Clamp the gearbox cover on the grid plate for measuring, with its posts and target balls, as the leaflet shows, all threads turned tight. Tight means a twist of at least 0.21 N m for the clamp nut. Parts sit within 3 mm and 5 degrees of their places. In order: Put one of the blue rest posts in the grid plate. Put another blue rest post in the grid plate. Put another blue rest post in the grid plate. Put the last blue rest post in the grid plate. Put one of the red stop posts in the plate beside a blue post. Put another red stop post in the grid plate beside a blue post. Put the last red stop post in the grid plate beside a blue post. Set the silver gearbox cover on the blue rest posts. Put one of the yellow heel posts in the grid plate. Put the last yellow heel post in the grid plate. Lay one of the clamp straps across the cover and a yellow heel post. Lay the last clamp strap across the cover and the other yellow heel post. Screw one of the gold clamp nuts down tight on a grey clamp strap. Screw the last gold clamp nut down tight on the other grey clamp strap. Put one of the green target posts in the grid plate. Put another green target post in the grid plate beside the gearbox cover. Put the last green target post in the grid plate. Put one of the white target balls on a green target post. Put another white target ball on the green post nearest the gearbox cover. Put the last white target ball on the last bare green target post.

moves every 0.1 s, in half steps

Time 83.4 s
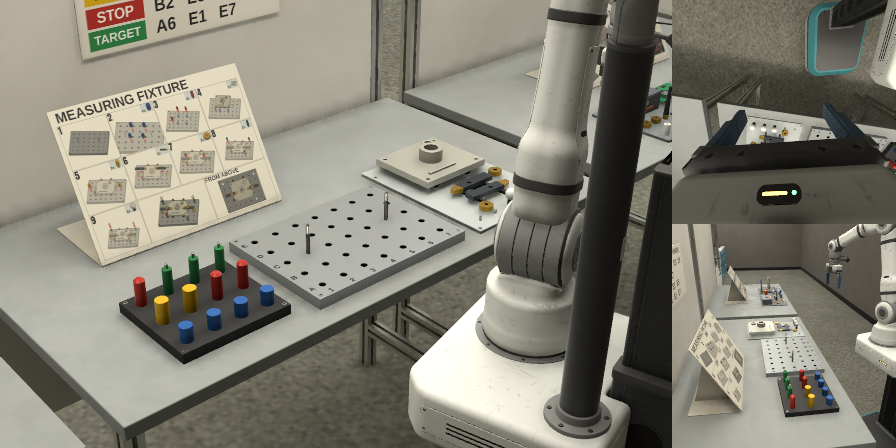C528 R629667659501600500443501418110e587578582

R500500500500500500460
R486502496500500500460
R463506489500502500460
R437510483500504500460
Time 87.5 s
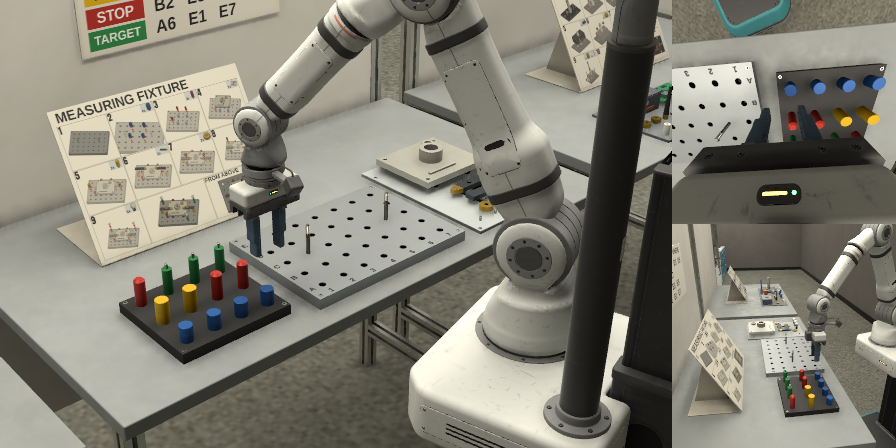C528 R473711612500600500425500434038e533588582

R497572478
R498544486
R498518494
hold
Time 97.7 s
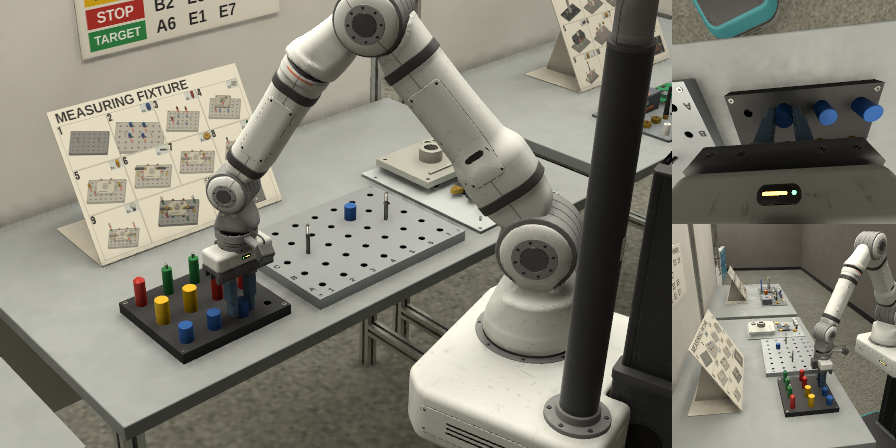C528 R462731599500600500424500435023e516598581

hold
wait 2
R500474500
R503448501
R515428514
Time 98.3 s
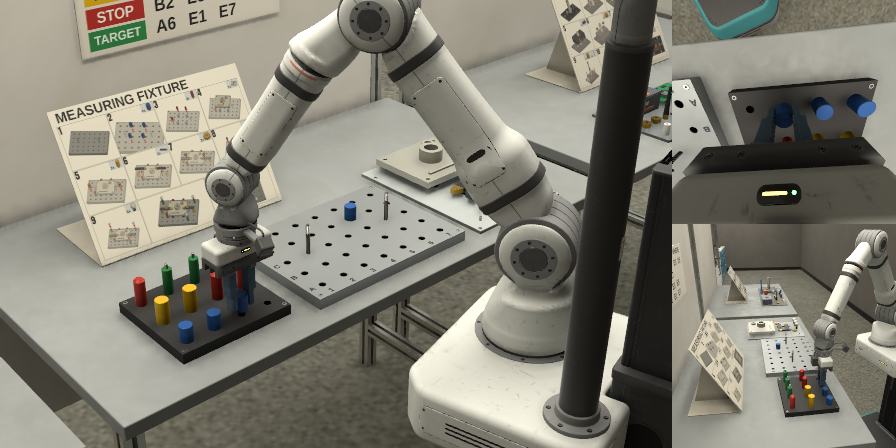C528 R462726599500600500424500435023e519596581

R531428530
R551440553
R569458570
R581476581
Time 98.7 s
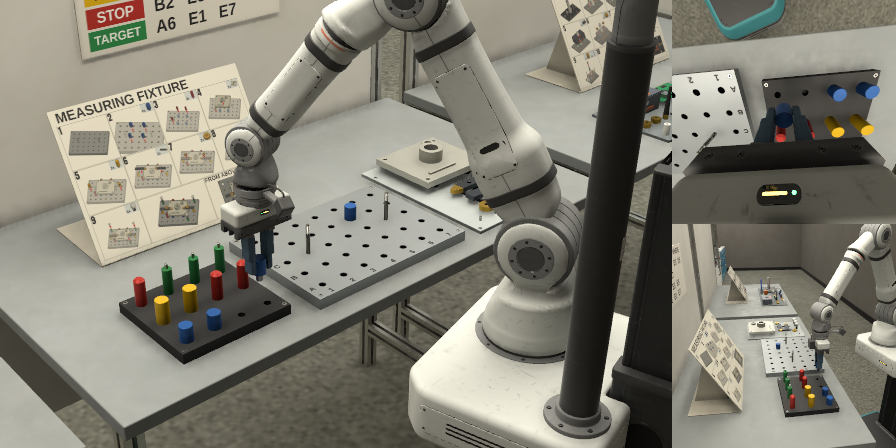C528 R472714609500600500424499435023e531589582

R582490585
R583498586
R583504586
R585508586
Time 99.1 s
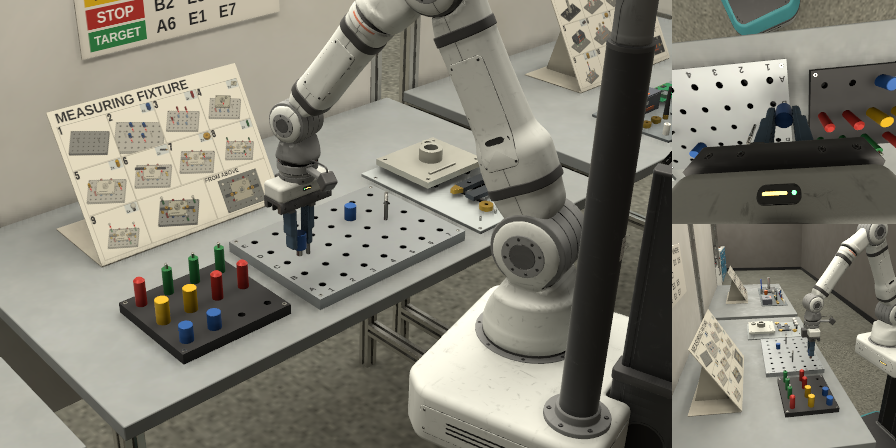C528 R489713626500600499424499435023e540586589

R584512584
R582516585
R582520585
R582522585
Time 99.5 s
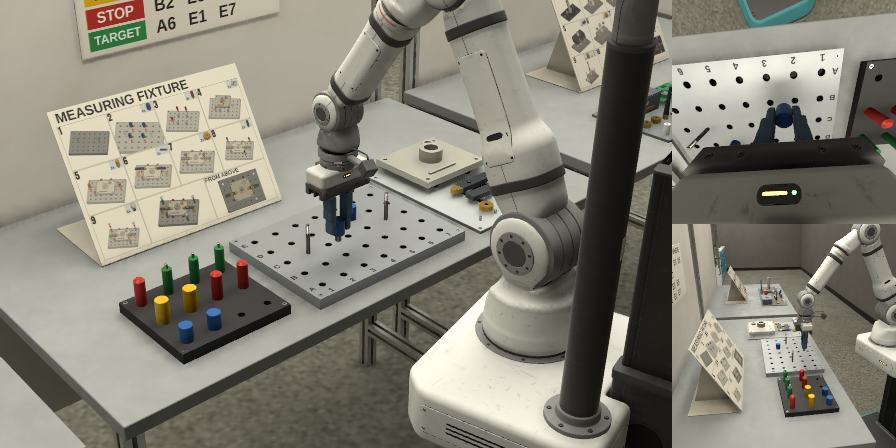C528 R506716643500600500424499435023e546587597

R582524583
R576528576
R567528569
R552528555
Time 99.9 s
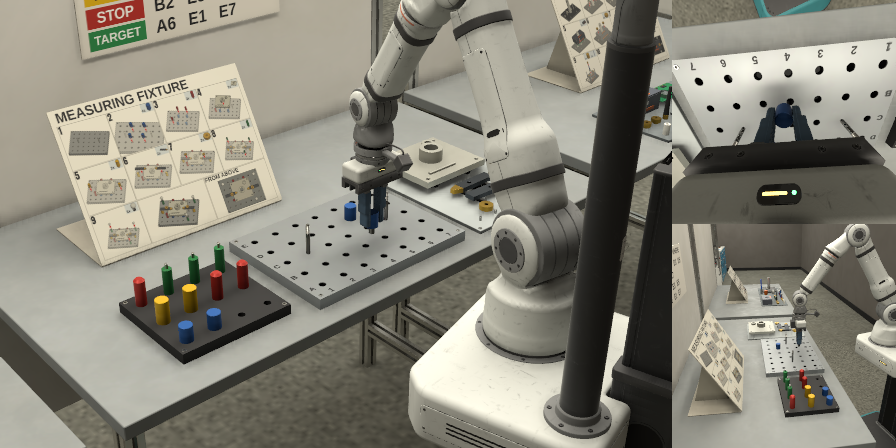C528 R521721659500600500424500435023e550591607

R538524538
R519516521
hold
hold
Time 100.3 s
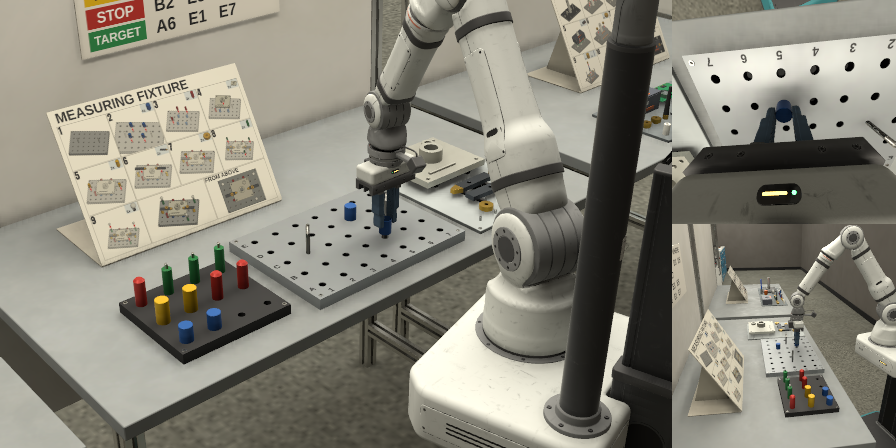C528 R526725664500600500424500435023e552593612

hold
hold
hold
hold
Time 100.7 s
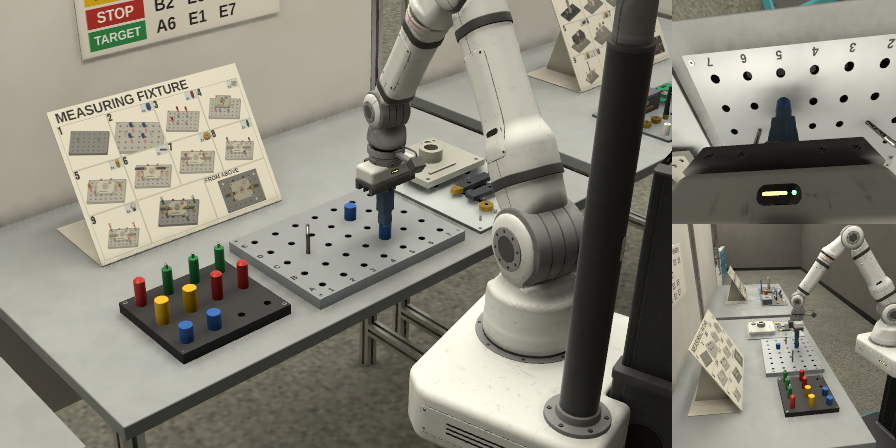C528 R526724664500600500424500435000e551593612

R502486499501500502538
R504472499501500504500
R504476499503500503500
R502490499
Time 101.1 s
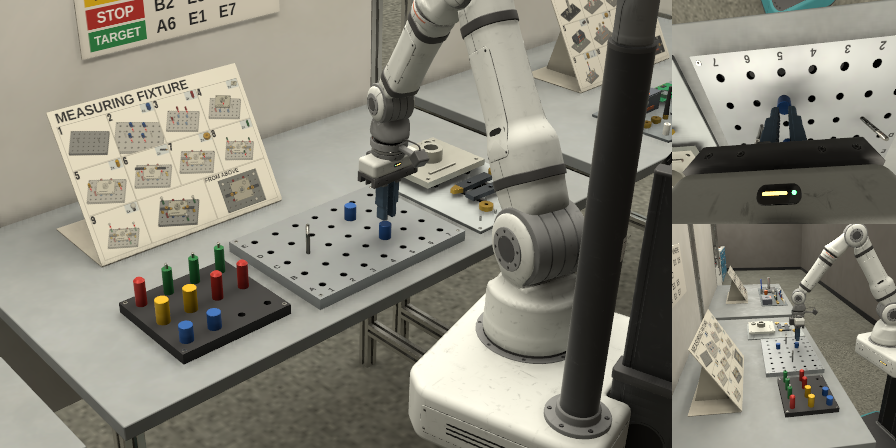C528 R527721664499600502424500435017e553591609

hold
hold
hold
hold
hold
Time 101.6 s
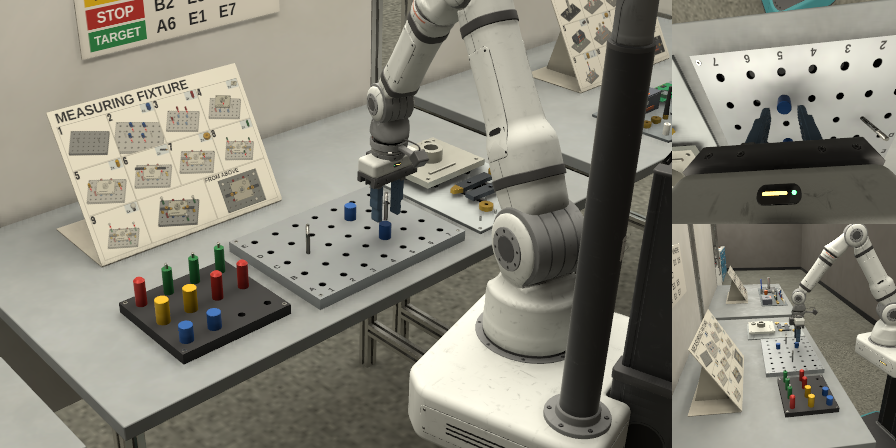C528 R527721664499600502424500435038e553591609

R500518500497500499500
R500536500
R498548501497500499500
R499544498
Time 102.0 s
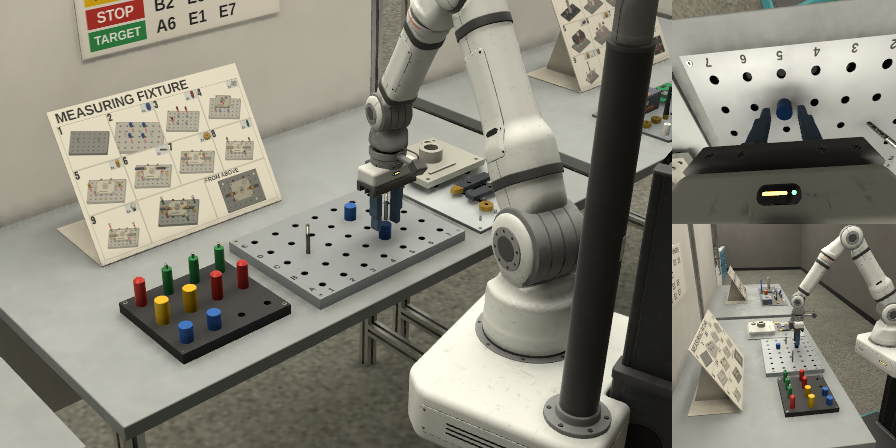C528 R527727664499600500424500435038e551594613

R499528498
hold
hold
R500498500500500500462
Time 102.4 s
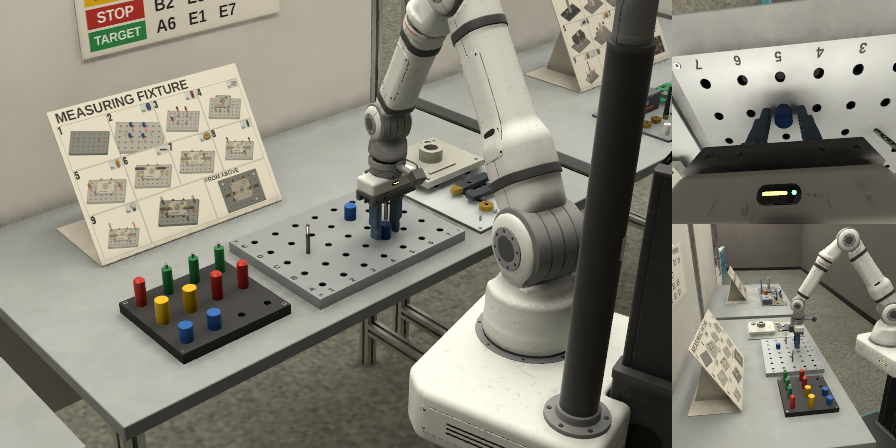C528 R527730664499600500424500435038e550596616

hold
hold
hold
hold
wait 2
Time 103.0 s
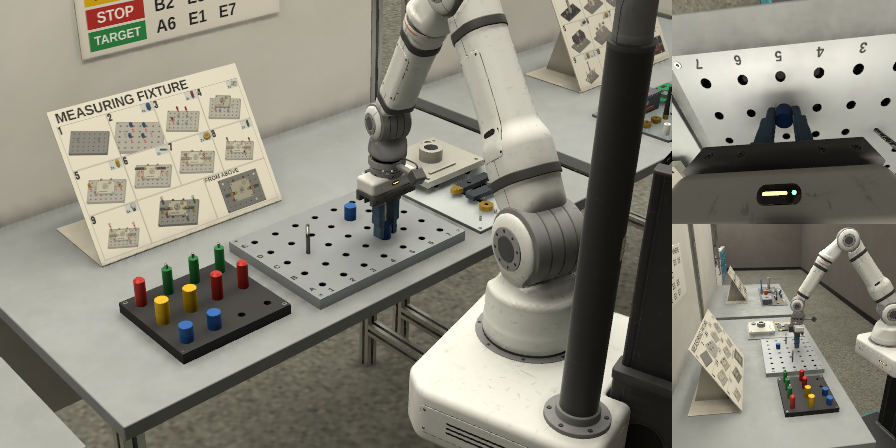C528 R527730664500600500424500435023e550596616

hold
R500474500
R500452500
R500462500
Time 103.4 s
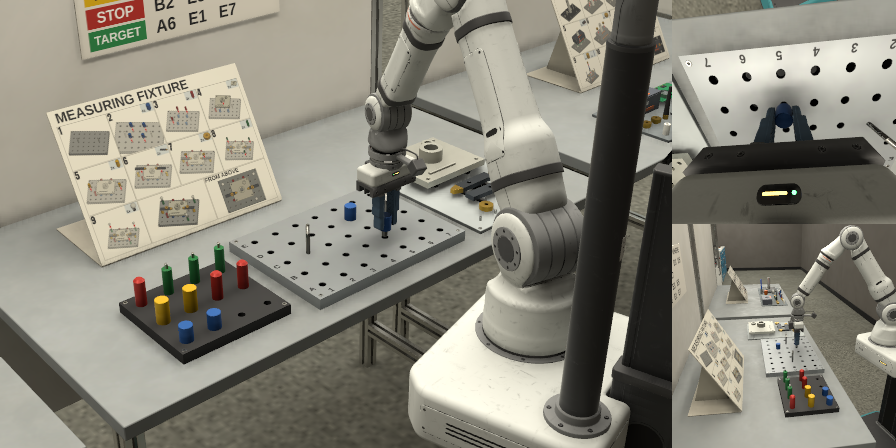C528 R527724664499600500424500435023e551593613

R498490501
hold
R499502503
hold
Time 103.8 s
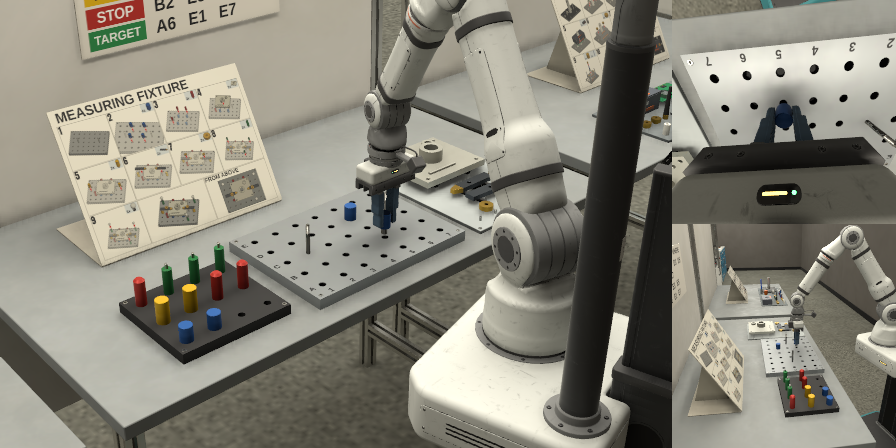C528 R526725664500600500424499435023e552593612

hold
R502506499
R502510499
R502514499
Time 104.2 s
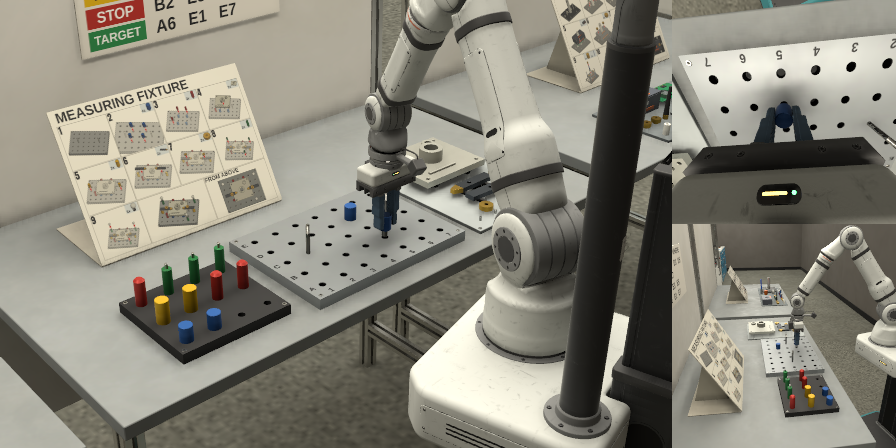C528 R526726664499600500424499435023e551593613

R502518499
R501526497
R500530500
R500522500
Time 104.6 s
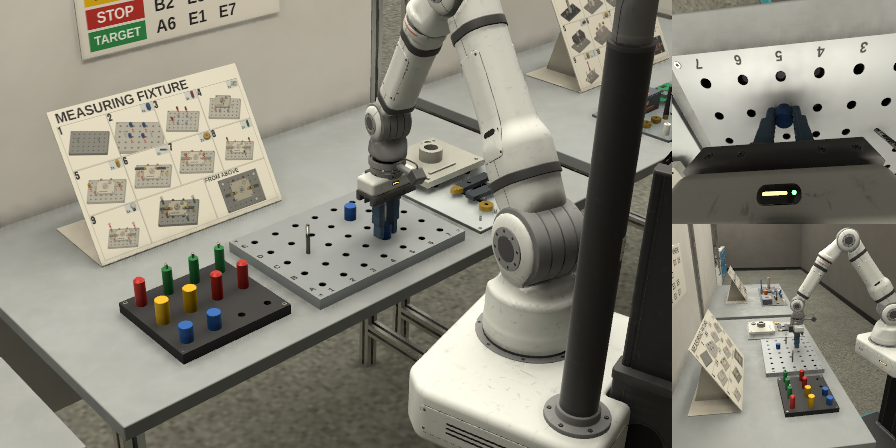C528 R527730664500600500424500435023e550596616

hold
hold
R500508500499500498513
hold
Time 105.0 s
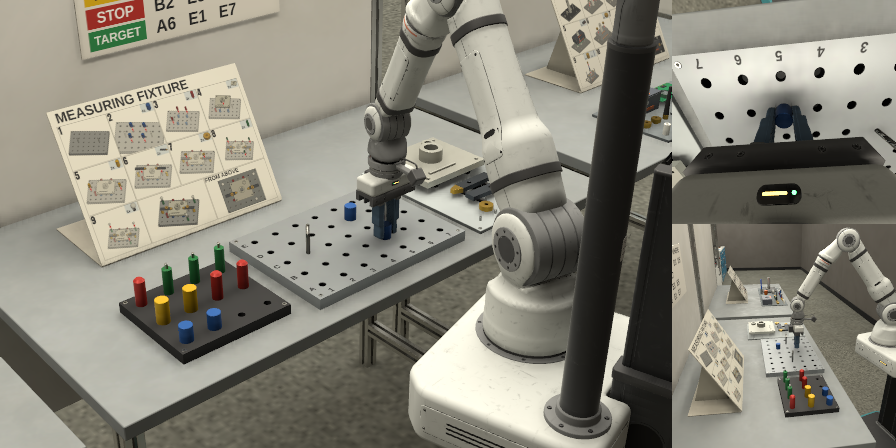C528 R527730664500600500424500435023e550596616

hold
hold
hold
hold
